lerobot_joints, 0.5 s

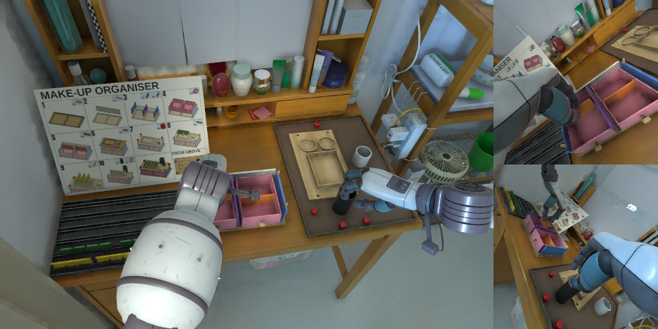R joints 44 44 -72 128 -9 -60 58, 526 -4 885, 39 8 -92, 80 47 38, 16, tips 21 40 153, 30 76 155, 6 77 154. L joints 43 55 -46 101 43 -49 22, 691 304 852, 6 1 -100, -94 32 -5, 0, tips 21 -47 153, 30 -67 154, 6 -66 155. Torso joints 545. Base. Camera 223 442 1605, 55 -26 -79, -39 -92 4
{"right_j1.pos": 43.9, "right_j2.pos": 43.7, "right_j3.pos": -72.5, "right_j4.pos": 127.8, "right_j5.pos": -9.0, "right_j6.pos": -60.2, "right_j7.pos": 57.5, "right_grip.pos": 13, "right_thumb_x.pos": 21.2, "right_thumb_y.pos": 40.0, "right_thumb_z.pos": 153.4, "right_index_x.pos": 29.9, "right_index_y.pos": 76.3, "right_index_z.pos": 154.6, "right_middle_x.pos": 5.8, "right_middle_y.pos": 76.6, "right_middle_z.pos": 154.5, "left_j1.pos": 42.8, "left_j2.pos": 54.6, "left_j3.pos": -46.5, "left_j4.pos": 101.2, "left_j5.pos": 43.3, "left_j6.pos": -48.8, "left_j7.pos": 21.5, "left_grip.pos": 0, "left_thumb_x.pos": 21.1, "left_thumb_y.pos": -47.2, "left_thumb_z.pos": 152.8, "left_index_x.pos": 29.9, "left_index_y.pos": -67.2, "left_index_z.pos": 154.1, "left_middle_x.pos": 5.5, "left_middle_y.pos": -65.6, "left_middle_z.pos": 154.6, "t1.pos": 544.9, "forward.pos": 0.0, "left.pos": 0.0, "turn_left.pos": 0.0}

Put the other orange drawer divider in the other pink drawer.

{"right_j1.pos": 43.8, "right_j2.pos": 43.7, "right_j3.pos": -72.5, "right_j4.pos": 127.8, "right_j5.pos": -9.0, "right_j6.pos": -60.2, "right_j7.pos": 57.5, "right_grip.pos": 13, "right_thumb_x.pos": 21.1, "right_thumb_y.pos": 40.0, "right_thumb_z.pos": 153.4, "right_index_x.pos": 30.0, "right_index_y.pos": 76.3, "right_index_z.pos": 154.7, "right_middle_x.pos": 5.8, "right_middle_y.pos": 76.5, "right_middle_z.pos": 154.5, "left_j1.pos": 42.6, "left_j2.pos": 54.4, "left_j3.pos": -46.5, "left_j4.pos": 100.7, "left_j5.pos": 43.5, "left_j6.pos": -48.3, "left_j7.pos": 21.3, "left_grip.pos": 0, "left_thumb_x.pos": 20.3, "left_thumb_y.pos": -58.4, "left_thumb_z.pos": 149.0, "left_index_x.pos": 29.5, "left_index_y.pos": -59.4, "left_index_z.pos": 151.2, "left_middle_x.pos": 5.7, "left_middle_y.pos": -59.9, "left_middle_z.pos": 151.9, "t1.pos": 544.9, "forward.pos": 0.0, "left.pos": 0.1, "turn_left.pos": 0.0}
